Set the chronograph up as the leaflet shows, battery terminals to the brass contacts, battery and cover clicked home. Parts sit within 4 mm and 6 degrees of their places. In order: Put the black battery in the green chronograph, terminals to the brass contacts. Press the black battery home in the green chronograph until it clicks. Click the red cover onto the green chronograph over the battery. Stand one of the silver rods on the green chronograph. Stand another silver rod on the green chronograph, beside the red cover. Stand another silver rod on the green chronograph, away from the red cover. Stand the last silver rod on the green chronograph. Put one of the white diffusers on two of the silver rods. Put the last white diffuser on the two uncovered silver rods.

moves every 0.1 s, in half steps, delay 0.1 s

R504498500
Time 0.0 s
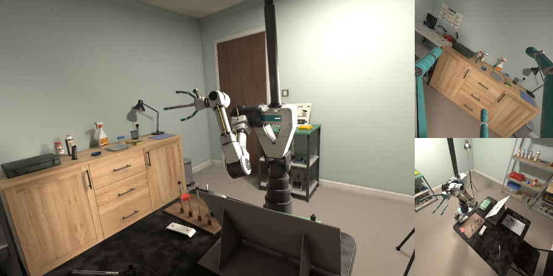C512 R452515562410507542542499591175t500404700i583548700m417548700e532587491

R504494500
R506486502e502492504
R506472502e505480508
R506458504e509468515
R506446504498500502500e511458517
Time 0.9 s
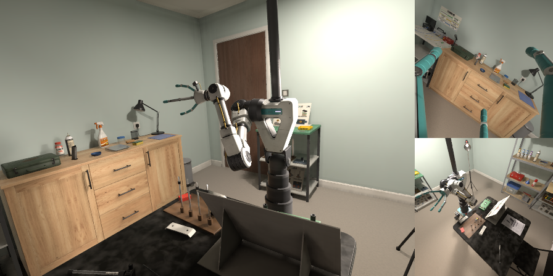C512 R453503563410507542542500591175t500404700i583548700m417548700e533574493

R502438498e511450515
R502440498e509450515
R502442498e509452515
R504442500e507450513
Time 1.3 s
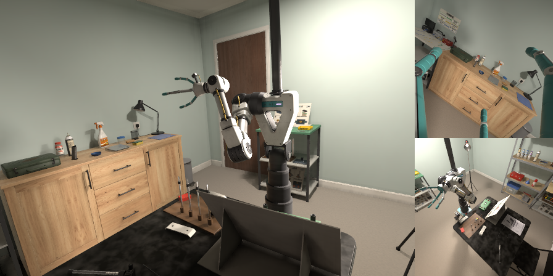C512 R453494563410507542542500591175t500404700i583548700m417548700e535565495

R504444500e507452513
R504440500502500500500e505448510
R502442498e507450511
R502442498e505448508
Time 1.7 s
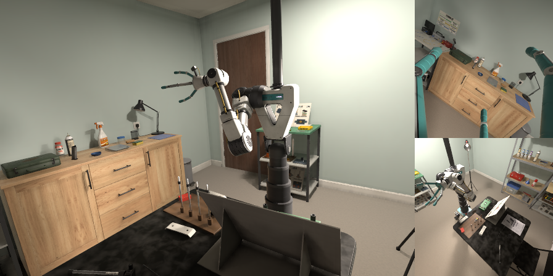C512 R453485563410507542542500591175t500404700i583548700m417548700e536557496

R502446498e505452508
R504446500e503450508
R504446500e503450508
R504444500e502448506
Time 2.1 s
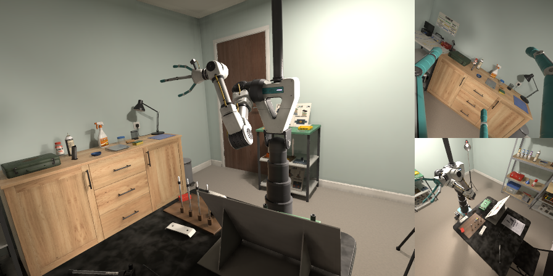C512 R452477563410507542542499591175t500404700i583548700m417548700e537549497

R504446498e502452506
R502448498e502452506
R502448498e502452506
R504450500e502454506
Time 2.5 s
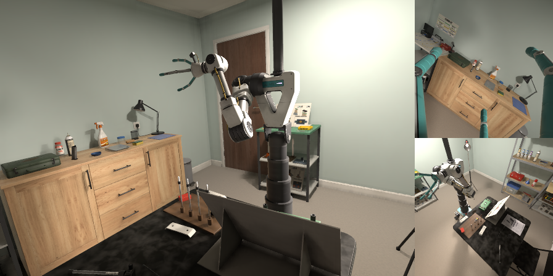C512 R452469563410507542542499591175t500404700i583548700m417548700e538542498

R504456500e505460508
R504466500e507470511
R504478500e507482511
Re501492508
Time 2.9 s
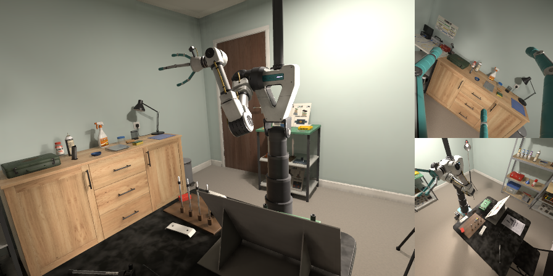C512 R452462563410507542542499591175t500404700i583548700m417548700e539536499

hold
hold
hold
R505506492504500496500t500505500i496498500m504498500e487516515
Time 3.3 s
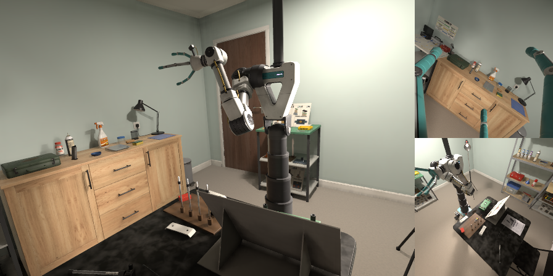C512 R452462563410507542542499591175t500404700i583548700m417548700e539536500

R507518483509502493500t500510500i491495500m509495500e477536532
R508536471515504487500t500512500i490494500m510494500e470562556
R509552459519506483500t500511500i491495500m509495500e464578575
R510568447524506480500t500511500i490495500m509495500e458592597
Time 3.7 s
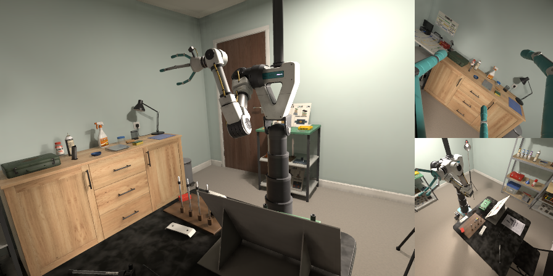C512 R453467559411509544544491590153t500417700i572542700m428542700e535544506

R513584439530504478500t500511500i490495500m510495500e478594607
R517598431534500475500t500511500i491494500m509495500e508592605
R522608426538494475500t500511500i491494500m509494500e522588608
R528612426540486475500t500511500i491494500m509494500e540582605
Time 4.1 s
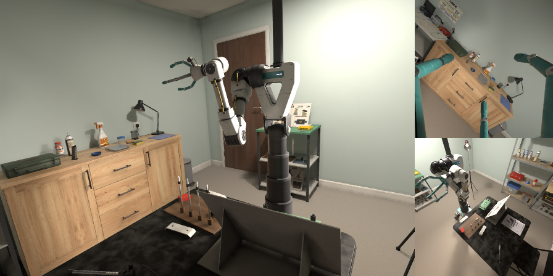C512 R455481549413512547542470586126t500432700i560535700m439535700e534559523

R530612430540480477500t500511500i490495500m510494500e556576605
R527612438538476479500t500511500i490495500m510495500
R529610442536472479500t500511500i490494500m510495500
R530608444536470481500t500511500i490494500m510494500
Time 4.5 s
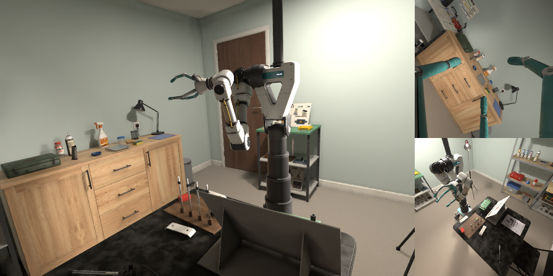C512 R458499538409513540528448581097t500446700i548528700m452528700e544570540

R532606446536468481500t500512500i490494500m510494500
R532604448535468483500t500512500i490494500m510494500e564534601
R530602450533466483500t500512500i490494500m510494500e554528601
R528602452533464483500t500512500i489494500m510494500e546522600
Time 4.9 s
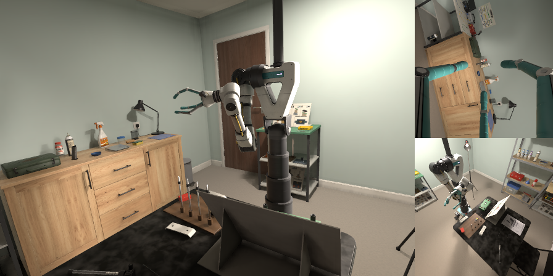C512 R462516529405516527509431572068t500461700i535520700m464521700e556576556

R528602454531464482500t500506500i489494500m511494500e542516598
R530598454531464482500t500506500i495497500m505497500e549510590
R530596454531464482500i496498500m505497500e552504584
R530594456531462482500t500507498i494496498m506497498e546500580
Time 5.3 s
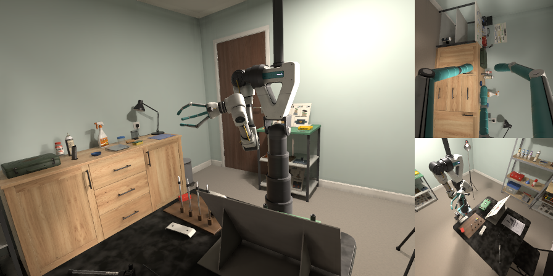C512 R466533520403521511489420559048t500470700i526515700m473515700e563578570

R527594458529462484500t500501500i498499500m502499500e532500581
R527592460529462484500e518500580
R527592462529462484500e510498575
R529592462529462482500e503496566
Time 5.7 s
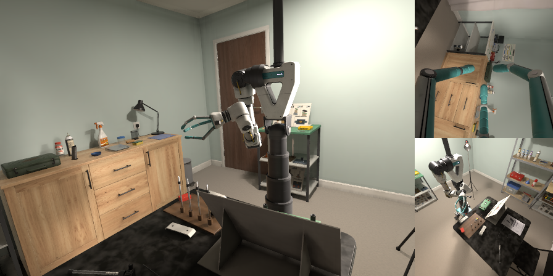C512 R470548513404529496472413541044t500471700i524514700m475514700e568578582

R529590462529462482500e499496560
R531588462528462480500e494496552
R531586462528462480500
R531584464530462480500
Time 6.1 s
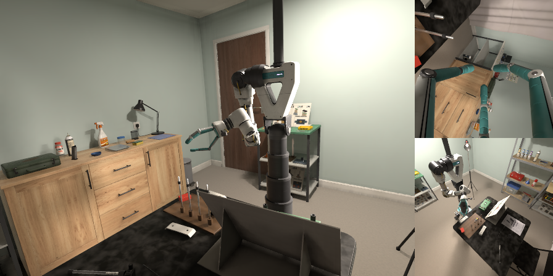C512 R475563506410540482457412520044t500471700i524514700m475514700e567578591

R531582464530462478500
R531580466530464478500
R529578468530466476500e473500510
R528576470530466476500
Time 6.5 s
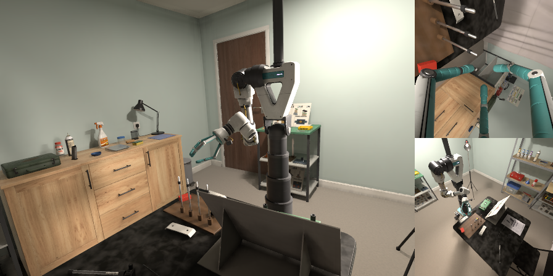C512 R479577500420554473445416496044t500471700i524514700m475514700e565577594

R528572470530468474500
R528568470530468472500
R528566470530468472500
R528564470528468472500
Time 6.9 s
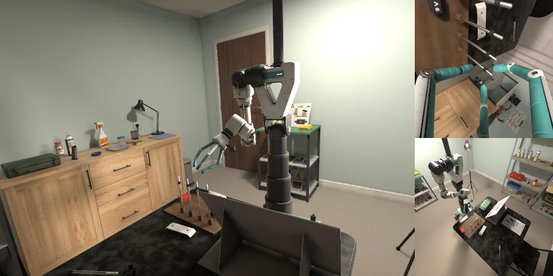C512 R484590495434569470437427473044t500471700i524514700m475514700e561578592

R528564472526466470500
R528562474526466470500
R526560474524466470500e454504470
R524558474524466470500
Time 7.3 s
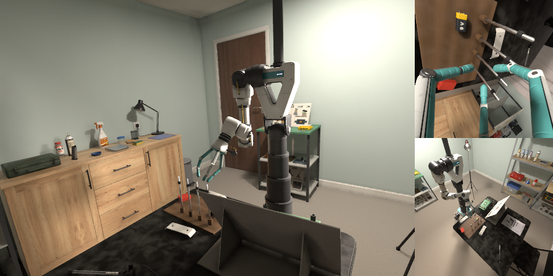C512 R490601491451582471434443451044t500471700i524514700m475514700e555579587

R522558474525468468500
R518558473525468468500
R518556471525470468500
R516552471522472470500e442494453
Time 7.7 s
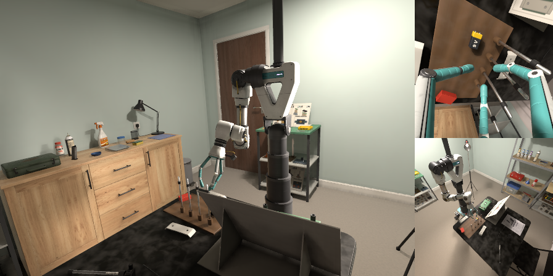C512 R494611487471592476436462434044t500471700i524514700m475514700e548579580

R514548471520476470500e441492455
R510538477516482475500
R507528483512486481500
R505516488507492487500
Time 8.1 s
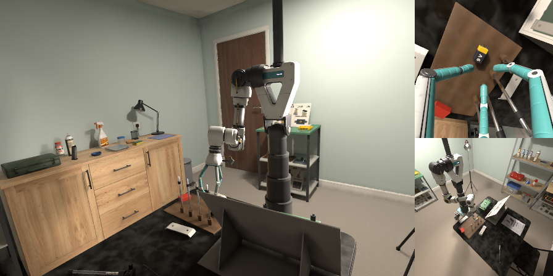C512 R496619483487598483439478424044t500471700i524514700m475514700e540578574

R504506494
hold
hold
hold
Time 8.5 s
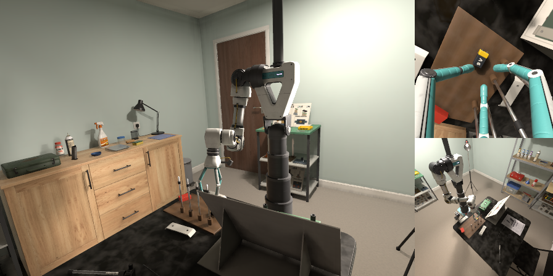C512 R497620483490598484440481422044t500471700i524514700m475514700e539577572

R502498500
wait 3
Re479498512
Re441490529
R502496500e404478543
R502498500e380468549
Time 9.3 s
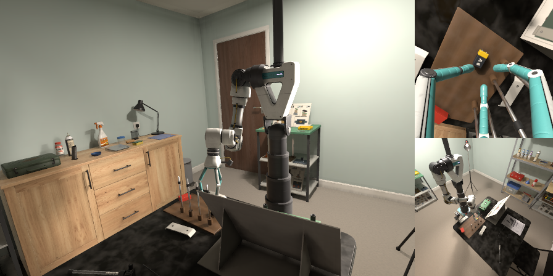C512 R497620482490598484440481422044t500471700i524514700m475514700e533576575

Re372458546
Re370448542
Re373440534
Re375432528
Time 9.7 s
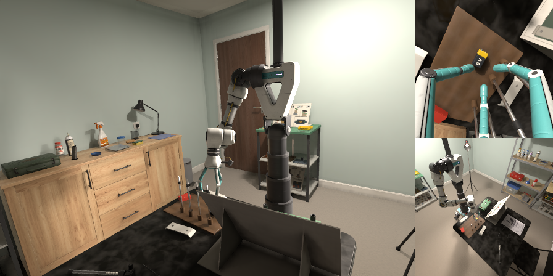C512 R497620482489598484440481422044t500471700i524514700m475514700e513569581

Re380426521
Re385420513
Re391416507
Re398412500
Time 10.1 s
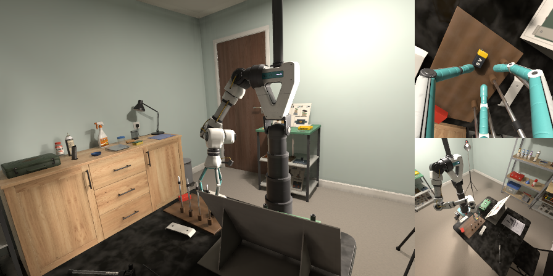C512 R497620482489598484440481422044t500471700i524514700m475514700e495558583

Re406410495
Re413410489
Re421408484
Re427408480
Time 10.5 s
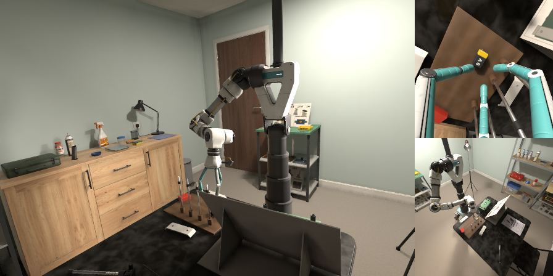C512 R497620482490598484440481422044t500471700i524514700m475514700e481544581

Re441420481
R502498502
hold
hold
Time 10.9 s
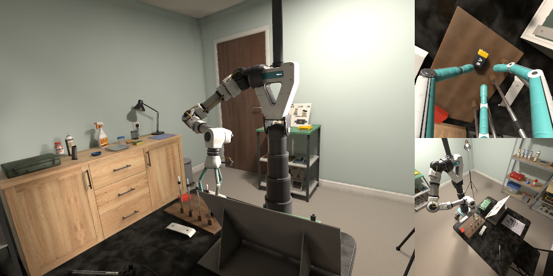C512 R497620483490598484440481422044t500471700i524514700m475514700e474535578

hold
hold
R502504494506500496500
R505512488515500493500
R507526483521500488500
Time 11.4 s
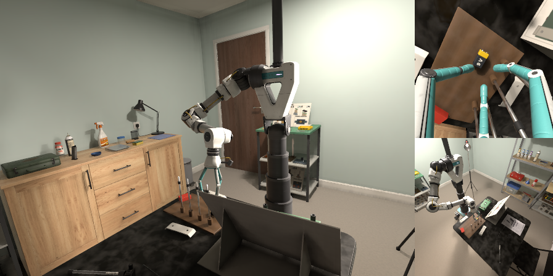C512 R497620482491598485440483422044t500471700i524514700m475514700e474534576

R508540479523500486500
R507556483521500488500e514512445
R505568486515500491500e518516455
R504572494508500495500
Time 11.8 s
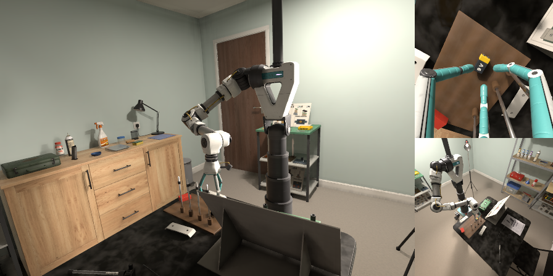C512 R498627480498600497439496421044t500471700i524514700m475514700e476536567

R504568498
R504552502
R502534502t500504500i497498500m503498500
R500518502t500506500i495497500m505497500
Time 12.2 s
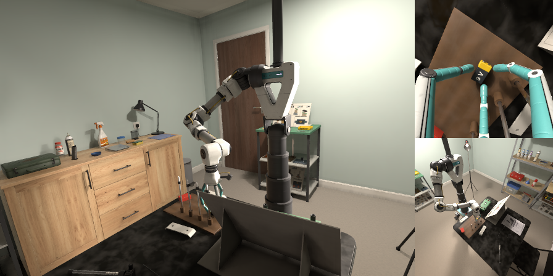C512 R498638480500600499439500421044t500471700i524514700m475514700e479540565

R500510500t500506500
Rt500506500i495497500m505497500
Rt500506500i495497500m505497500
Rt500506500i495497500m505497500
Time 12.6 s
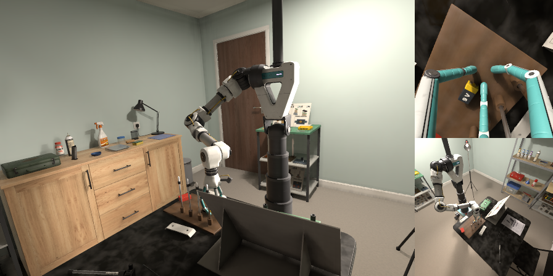C512 R498640480500600499439499421029t500479700i518511700m481511700e479540565

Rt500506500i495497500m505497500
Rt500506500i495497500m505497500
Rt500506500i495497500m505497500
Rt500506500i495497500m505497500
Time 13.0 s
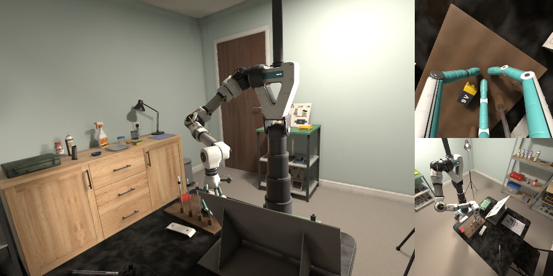C512 R498640480500600499439499421014t500487700i512507700m488507700e479540565

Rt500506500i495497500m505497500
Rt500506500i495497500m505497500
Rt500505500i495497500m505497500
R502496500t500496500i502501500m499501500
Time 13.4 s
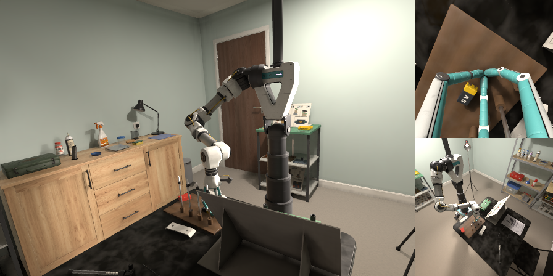C512 R498640480500600499439499421001t500494700i506504700m493504700e479540565

R502484500t500490499i507504499m493504499
R502468502t500485499i512507499m488507499
R495448510500502500500t500483500i515508500m485508500
R488436521t500487500i512507500m488507500
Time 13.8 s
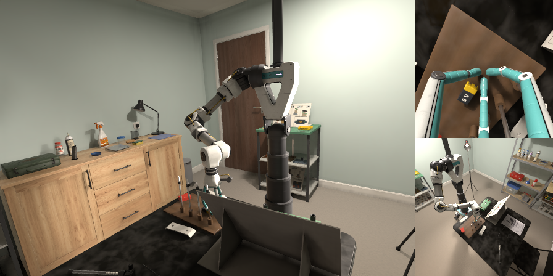C512 R498637480500600499439499421022t500482699i515509699m485509699e478539566

R473436532502504500500
R463444539502504500500i503502500
R455462541502504500500t500499500
R455480535
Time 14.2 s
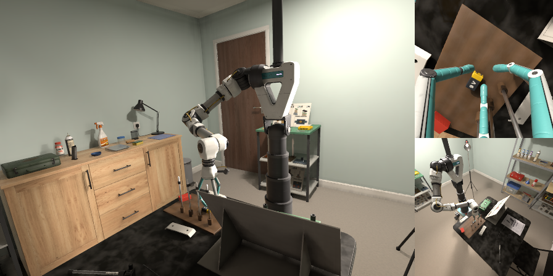C512 R494628485500600499438499422043t500472699i524514699m476514699e474534572

R466496525
R479508514500502500500e493488515
R489508509
hold
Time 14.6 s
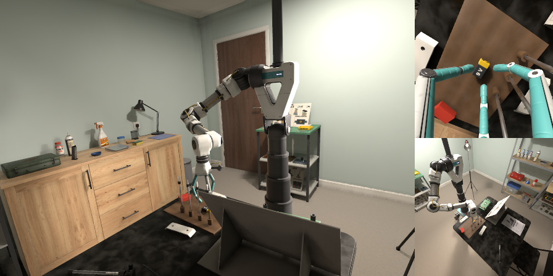C512 R488628489500600500437500423043t500472699i524514700m476514699e473532576

R500500502
hold
hold
R504510498
R504522498
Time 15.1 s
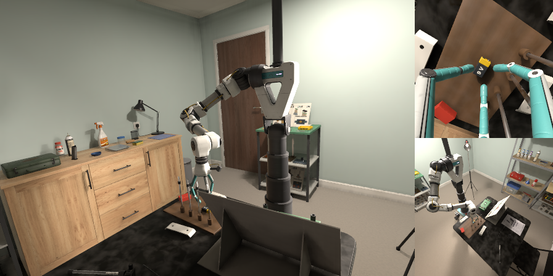C512 R488628489500600500436500423043t500472699i524514700m476514699e473532576

R504536500
R502544500
R502544500500500500500
R502540500
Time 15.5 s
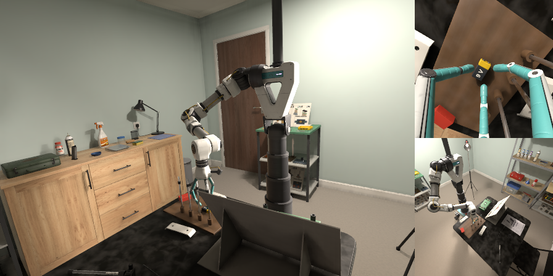C512 R488634489500600500436500423043t500472699i524514700m476514699e474535575

R502530500
R502520502t500503500i498498500m502499500
R502510502t500505500i496497500m504498500
R502504500
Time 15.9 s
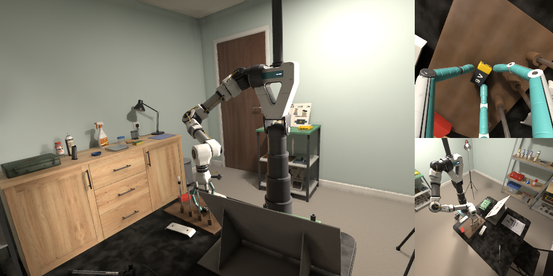C512 R488639489500600500436500423041t500473699i523513700m477514699e476536574

Rt500505500i495498500m504497500
R500500500t500499500i500501500m504497500
Rt500501500i499499500m501499500
Rt500511497i487491496m512492496
Rt500523492i474484489m523486490
